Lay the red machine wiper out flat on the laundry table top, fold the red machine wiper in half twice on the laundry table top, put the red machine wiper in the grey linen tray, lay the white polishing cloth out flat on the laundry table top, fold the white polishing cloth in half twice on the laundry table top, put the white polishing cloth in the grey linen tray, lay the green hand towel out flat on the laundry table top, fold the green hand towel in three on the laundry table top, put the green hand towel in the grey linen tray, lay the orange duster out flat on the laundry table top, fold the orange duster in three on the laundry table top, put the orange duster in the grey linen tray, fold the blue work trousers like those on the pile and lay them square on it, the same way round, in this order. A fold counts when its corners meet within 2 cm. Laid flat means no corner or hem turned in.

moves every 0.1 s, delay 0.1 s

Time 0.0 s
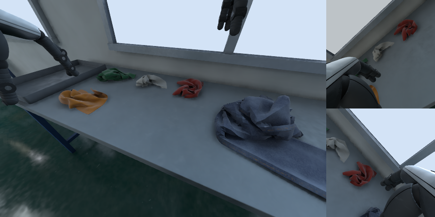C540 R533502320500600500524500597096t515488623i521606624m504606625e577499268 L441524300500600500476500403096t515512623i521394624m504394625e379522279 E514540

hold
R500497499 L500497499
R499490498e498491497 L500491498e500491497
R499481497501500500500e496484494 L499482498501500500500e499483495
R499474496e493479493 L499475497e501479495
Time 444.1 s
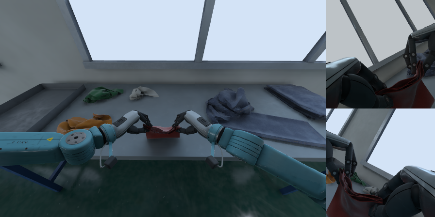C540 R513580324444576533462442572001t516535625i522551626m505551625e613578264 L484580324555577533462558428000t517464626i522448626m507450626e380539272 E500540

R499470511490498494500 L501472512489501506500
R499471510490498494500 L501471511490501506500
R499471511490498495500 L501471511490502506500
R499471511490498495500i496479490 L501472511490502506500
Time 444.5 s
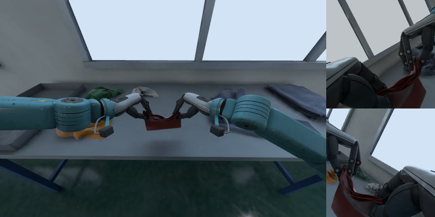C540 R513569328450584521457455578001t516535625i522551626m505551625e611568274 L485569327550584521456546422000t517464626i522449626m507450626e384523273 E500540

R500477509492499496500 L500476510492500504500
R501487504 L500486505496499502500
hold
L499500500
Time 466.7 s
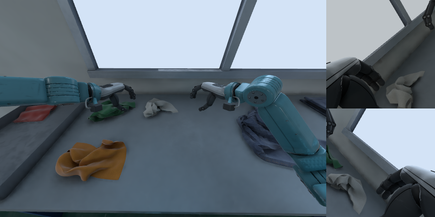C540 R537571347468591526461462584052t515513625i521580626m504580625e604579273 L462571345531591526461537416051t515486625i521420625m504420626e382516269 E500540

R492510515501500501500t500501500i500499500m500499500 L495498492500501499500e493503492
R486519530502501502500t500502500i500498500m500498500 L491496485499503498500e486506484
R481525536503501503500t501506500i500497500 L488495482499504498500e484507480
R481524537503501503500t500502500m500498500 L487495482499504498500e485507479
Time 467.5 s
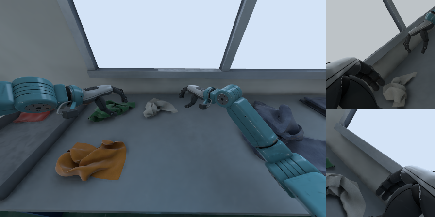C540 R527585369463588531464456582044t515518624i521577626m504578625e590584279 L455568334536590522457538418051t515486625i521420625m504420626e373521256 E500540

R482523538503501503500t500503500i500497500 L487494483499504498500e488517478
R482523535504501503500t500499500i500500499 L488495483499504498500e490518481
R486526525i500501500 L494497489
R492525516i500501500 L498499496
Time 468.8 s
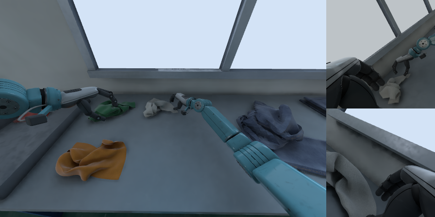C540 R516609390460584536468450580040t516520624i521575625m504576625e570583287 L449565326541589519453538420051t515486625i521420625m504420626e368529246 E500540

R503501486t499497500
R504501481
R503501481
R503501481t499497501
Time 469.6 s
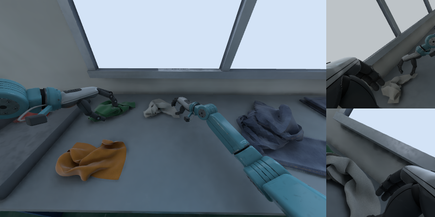C540 R519609379460584536468450580041t515520625i521575625m504576625e578591279 L449565326541589519453538420051t515486625i521420625m504420626e368529246 E500540

Rt500496500
hold
B497498500
Rt500496500 B489492500
Rt499495500 B478484499
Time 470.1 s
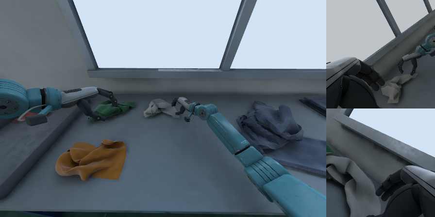C540 R519609379460584536468450580041t516520624i521575625m504576625e578591279 L449565326541589518453538420051t515486625i521420625m504420626e368529246 E500540

B467477499
B458471499
R500501499t499495501 B452467499
B450466498
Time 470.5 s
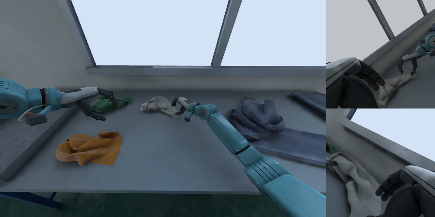C540 R519609379460584536468450580042t515518624i521575625m504576625e579591279 L449565326541589518453538420051t515486625i521420625m504420626e368529246 E500540

B452467498
Rt499496500 B456470499
B463475499
B473481499
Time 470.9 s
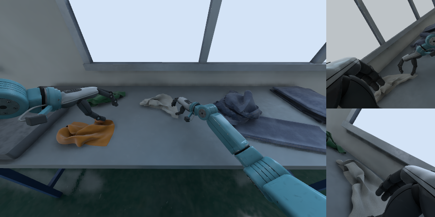C540 R518608379460584536468450580043t515517625i521575625m504576625e578591279 L449565326541589519453538420051t515486625i521420625m504420626e367530246 E500540

Rt499497500 B484489499
Rt499498500 L499501502499500500500
hold
hold
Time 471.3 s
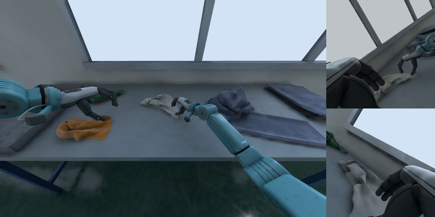C540 R519608379460584536468450580043t515518624i521575625m504576625e578591279 L449565326540590518453537420051t515486625i521420625m504420626e368529246 E500540

Rt499498500
hold
hold
R502500487500499501500 L501503502
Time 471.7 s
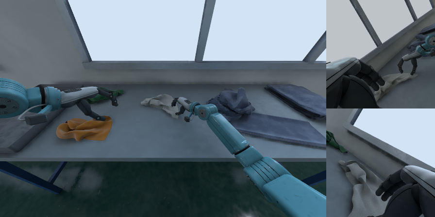C540 R519609379460584536468450580042t515518624i521575625m504576625e578591279 L449565326540590518453537420051t515486625i521420625m504420626e368529246 E500540

R505501474 L502505504500501499500
R506501467501498502500 L502506505
R506501466501498502500 L502506505500501499500e500504505
R506501466500498502500t500498501 L501506505
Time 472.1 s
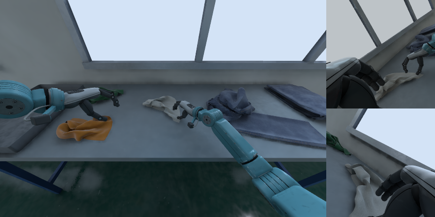C540 R520608368458583536467449579042t515518624i521575625m504576625e583595272 L450567327542589518453538420051t515486625i521420625m504420626e368529247 E500540

R506501466500498502500 L501506505500500499500
R506501467500498502500 L502506505500501499500
R506501467500498502500 L503507505500501499500
R505501467500498502500 L502507505500501499500
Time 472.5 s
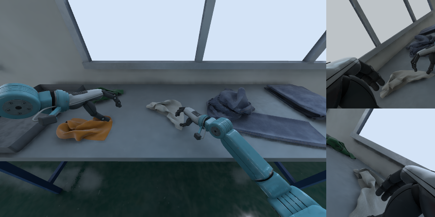C540 R523608352454582535467447578041t515519625i521575625m504576625e592600259 L450570330543589517452538421051t515486625i521420625m504420626e369530250 E500540

R505501467500498502500 L502506504
R505501466500498502500 L502506504500500499500
R506500466501498502500 L502506505500500498500
R506500466501498502500t500497500 L502506505
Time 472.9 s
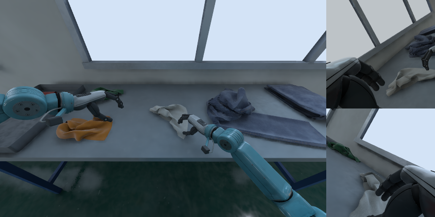C540 R525608340452580535466446577041t515519625i521575625m504576625e597602250 L451572331545588517452539421051t515486625i521420625m504420626e370530252 E500540

R506500466500498503500 L502506505501501499500
R506500466500498503500 L502506505
R507500469500498502500 L501505505500501499500
R504500480t500498499
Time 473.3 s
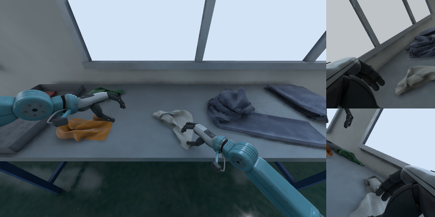C540 R528608324448578534466444576043t515518625i521575625m504576625e606600235 L452575333546587517452540422051t515486625i521420625m504420626e370531254 E500540

hold
L500500500
Rt500501500
Rt500502501
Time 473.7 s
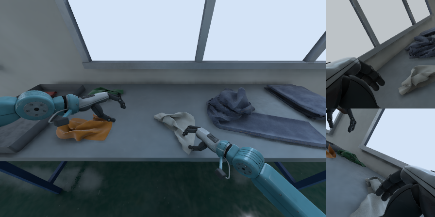C540 R528608322447578534466444576044t515516624i521575625m504576625e606600233 L452575333547587516452540422051t515486625i521420625m504420626e371531255 E500540

hold
Rt500501500
R501501501
hold
R500500500
hold
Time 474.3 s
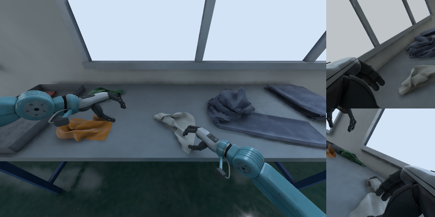C540 R529608323447578534466444576042t515518624i521575625m504576625e607600233 L452575333547587516452540422051t515486625i521420625m504420626e371531255 E500540

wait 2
R500500495501500501500
R500500489502499502500
R500500486502499502500
R500500487502499502500
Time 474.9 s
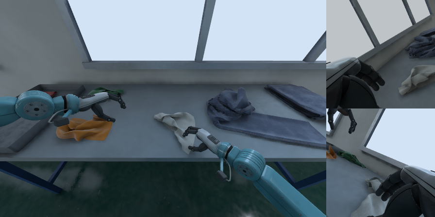C540 R529608320446577534466443575042t515518624i521575625m504576625e607599231 L452575333547587516452540422051t515486625i521420625m504420626e371531254 E500540

R500500487
R501500486502499502500
R500501486502499502500
R500501488
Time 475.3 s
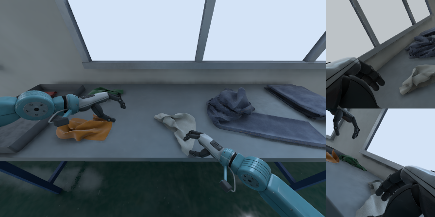C540 R529608314444574536467440573042t515518624i521575625m504576625e610598224 L452575333547587516452540422051t515486625i521420625m504420626e371531255 E500540

R500500493501500501500
R500499497501500501500
R503495498503500502500
R505491497505500502500t500499500i500501500m500501500
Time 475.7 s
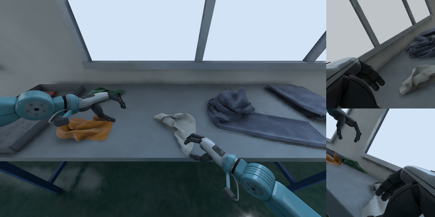C540 R529607311442573537468438571042t515519624i521575625m504576625e611597221 L452575333547587516452540422051t515486625i521420625m504420626e371531255 E500540

R506489495506500503500
R505490494506500503500t500497500i500503500m500503500 L502501499
R502495489506501502500 L509505493500503499500
R500500484507502502500t500497500i500503500m500502500 L518510486500506497500
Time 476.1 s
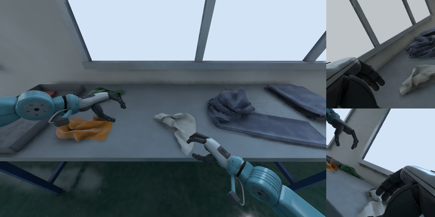C540 R531603309440567543471431566046t515517624i521577625m504578625e613594217 L453575333547587516452541422051t515486625i521420625m504420626e371532255 E500540

R498502481507503502500t500497500i500503500m500503500 L523512483500508497500
R497503481506503502500m500502500 L523512483500508497500
R497503480506503501500t500496500i500504500m500504500 L524512483499508497500
R497504481506502501500t500497500i500502500m500502500 L522511484499507497500
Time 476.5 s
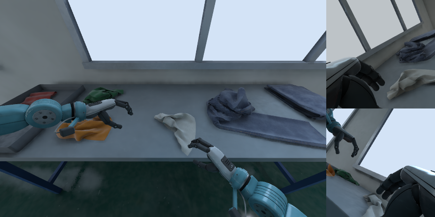C540 R530604302440561552475424560052t515514624i521580625m504581625e609594205 L462580326552585511445543428051t515486625i521420625m504420626e372534258 E500540

R497510486507503502500t500496500i500504500m500504500 L515507489500505498500
R496518492507504502500t500498500i500502500m500502500
R496521494507504501500t500496500i500504500m500504500 L501500500500500499500
R497520494506504501500
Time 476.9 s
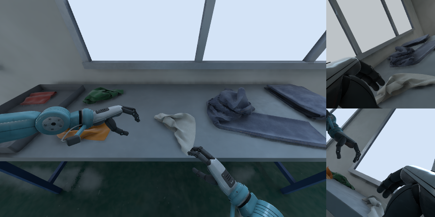C540 R529608297441555560479418554059t515510624i521584625m504584625e606595199 L468583322554584507442544431051t515486625i521420625m504420626e372536260 E500540

R499513496
R499505498501501500500
R500501500
hold
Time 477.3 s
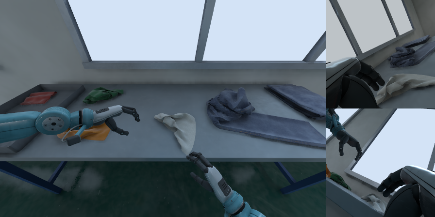C540 R528613296443551565482415550064t515508624i521586625m504587625e603596197 L468582322555583507443544431051t515486625i521420625m504420626e373536260 E500540

hold
R500499505495498499500t500495500i500505500m500505500
R501498510489496497500t500498500i500502500m500502500
R502498513486496496500t500493500i500506500m500506500
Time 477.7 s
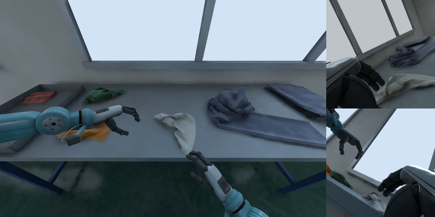C540 R528613297443554561480418554069t515505624i521589625m504589625e603596198 L468583322555583507443544431051t515486625i521420625m504420626e373536260 E500540

R502498513486496496500t500498500i500502500m500502500
R501500512487496496500t500493500i500507500m500507500
R501503512488496497500t500498500i500502500m500502500
R501504513488496497500t501494500i500505500m500505500
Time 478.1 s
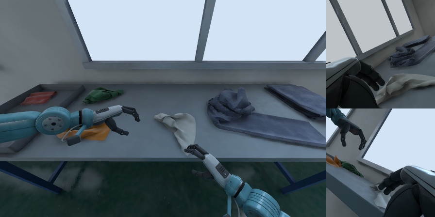C540 R529614302443569544471433568081t515499624i521595626m504595625e608597208 L468583322555583507443544431051t515486625i521420625m504420626e373536260 E500540

R501505512489496497500
R501507507493498498500
R500509502t500499500
R500509500
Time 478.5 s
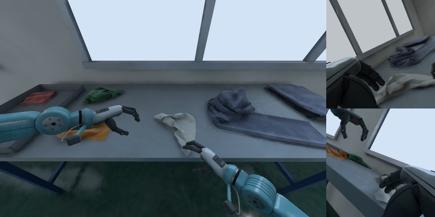C540 R529617305444575534467442574088t515495624i521598626m504598625e610596215 L468583322555583507443544431051t515486625i521420625m504420626e373536260 E500540

R500508501
hold
R500502499
R500500493
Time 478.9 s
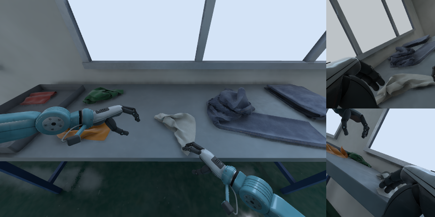C540 R529619305444575534467441574088t515495624i521598626m504598625e610596215 L468583322555583507443544431051t515486625i521420625m504420626e372536260 E500540

R500500488
R500500485
R500500485
R501500485
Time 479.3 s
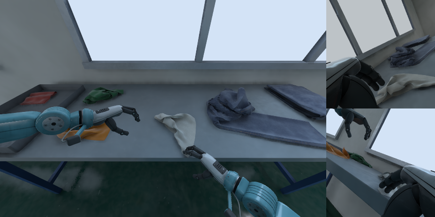C540 R529619299444575534467441574088t515495624i521598626m504598625e610595210 L468583322555583507443544431051t515486625i521420625m504420626e373536260 E500540

R501500485
R500499490
R500500497
hold
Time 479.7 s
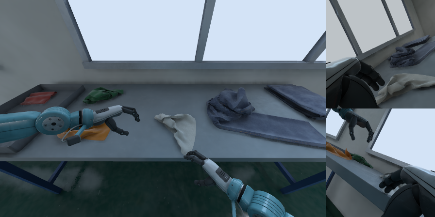C540 R530619295444575535467441574088t515495624i521598626m504598625e611593206 L468583322555583507443544431051t515486625i521420625m504420626e373536260 E500540

hold
hold
hold
R500494503
R500489507
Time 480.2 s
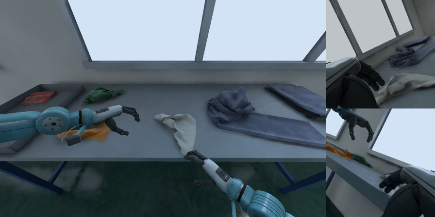C540 R530619295444575534467441574088t515495624i521598626m504598625e611593206 L468583322555583507443544431051t515486625i521420625m504420626e373536260 E500540

R500492518
R500499526
R500504520
R500507508
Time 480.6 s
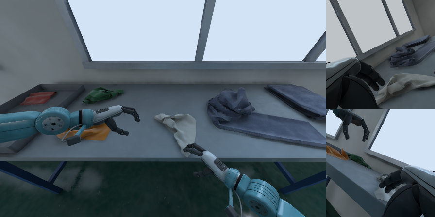C540 R530616303444575534467441574088t515495624i521598626m504598625e611595212 L468583322555583507443544431051t515486625i521420625m504420626e372536260 E500540

R500508501
R499508500
hold
R500502499
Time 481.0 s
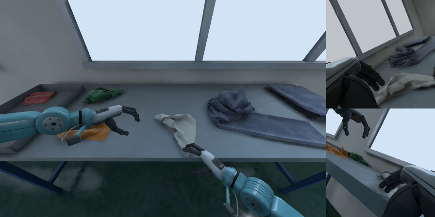C540 R529619304444575534467441574089t515495624i521598626m504599625e610596214 L468583322555583507443544431051t515486625i521420625m504420626e372536260 E500540

R500501495
R500501490
R500500488
R500500488
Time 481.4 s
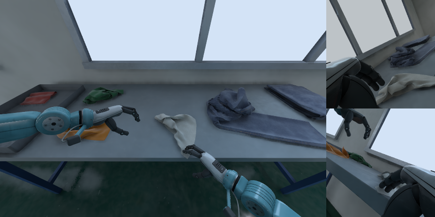C540 R529620301444575535467441574089t515495624i521598626m504600625e610596212 L468583322555583507443544431051t515486625i521420625m504420626e373536260 E500540

R499500487
R500500487m501497500
R500500492
hold
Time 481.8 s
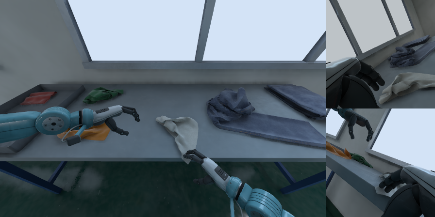C540 R529619296444575535467441574089t515495624i521598626m504599625e610594207 L468583322555583507443544431051t515486625i521420625m504420626e373536260 E500540

R500501500
hold
Rm499498500
hold
Rm499498501
R498499500502502500500t500502500i500499500
R496496500505507499500m500497500
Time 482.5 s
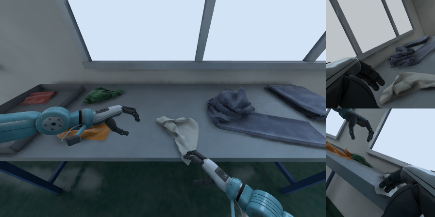C540 R529619296444575535467441574089t515495624i521598626m504599625e611594207 L468583322555583507443544431051t515486625i521420625m504420626e372536260 E500540

R494494499508510498500t500502500m500499500
R494493499509512497500t500507501i500496501m500498500
R495495502509512497500t500501500i500499500m500499500
R495497505508512497500t500505501i500498500m500498500
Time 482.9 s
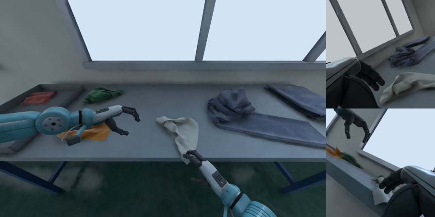C540 R527617296452572551476434571081t515500625i521595626m504596625e597600196 L468582322555583507443544431051t515486625i521420625m504420626e372536260 E500540

R495498507508511497500t500501500i500501500m500498500
R496499507509511498500m500499500
R496500507509511498500t500507500i499495500m500497500
R496500508509511498500t500499500i500500499m500498500
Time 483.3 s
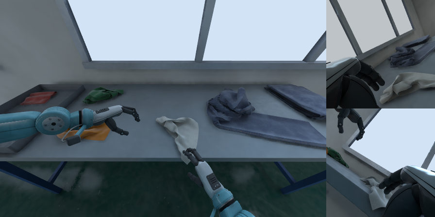C540 R526616300466565568485425564076t516503625i521594626m504594625e573604186 L468583322555583507443544431051t515486625i521420625m504420626e372536260 E500540

R496498509508510498500t500502499i500498499m500495500
R497496509506509498500i500497500m500495500
R498496507504507498500t500502500i500495500
Rt500505500i500495500
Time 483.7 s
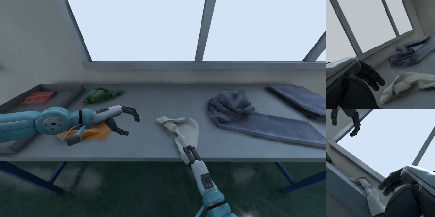C540 R525615304477559578491419559070t516505624i521590625m504588625e559604184 L468583322555583507443544431051t515486625i521420625m504420626e373536260 E500540

R499499501t500510500i500493500m500497499
Rt499500500i500499500m500500499
Rm500501500e503500501
hold
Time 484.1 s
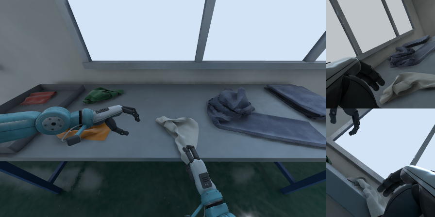C540 R525614305478559578491419558062t515509625i521586625m504587625e558604184 L468583322555583507443544431051t515486625i521420625m504420626e373536260 E500540

Re505501501
Rt500499500
Re505501501
Re505501501
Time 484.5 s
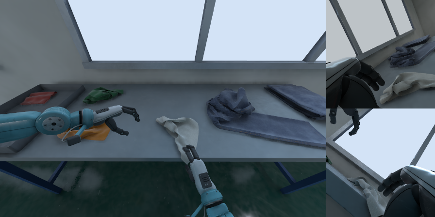C540 R525614304478559578491419558067t515506625i521588625m504588625e559604185 L468583322555583507443544431051t515486625i521420625m504420626e373536260 E500540

Re506501501
Re508501502
R500500500e511501503
Re516502505
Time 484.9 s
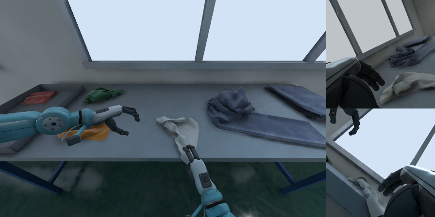C540 R525615305478559578491419558067t515506625i521588625m504588625e563605186 L468583322555583507443544431051t515486625i521420625m504420626e373536260 E500540

Re524503509
Re534504515
R500499501501501500500t500502500i500498500m500497500e536504519
R499497504503504499500t500503500m500499500e514504514
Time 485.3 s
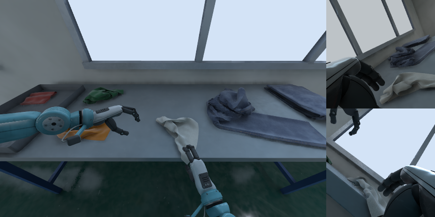C540 R525614305479558578492419558066t515506625i521587625m504588625e576606191 L468583322555583507443544431051t515486625i521420625m504420626e372536260 E500540

R497494507504506499500t501509500i500494500m500497500
R498492504502505499500t500504500i500496500m500496500
R500491501t500505500i500496500
R501490499500500500500t501514498i500490499m500493499
